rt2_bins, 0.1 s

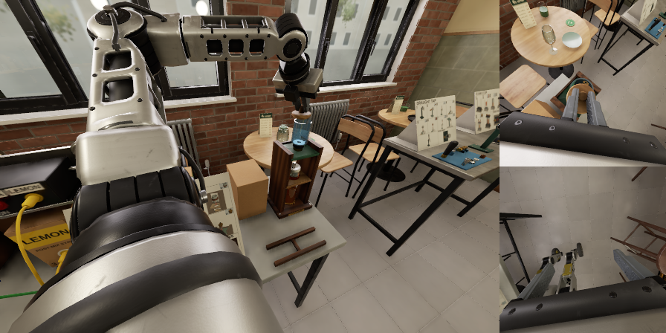R 325 -301 326, 0 0 -100, 0 -100 0, 110. L 478 445 444, 60 24 -77, 37 -93 0, 16. Base. Head 60 35. Camera 84 76 589, 41 71 -58, 87 -50 0

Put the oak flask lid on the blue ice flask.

0 128 128 128 128 128 128 0 133 131 125 128 128 128 255 128 128 128 128 128
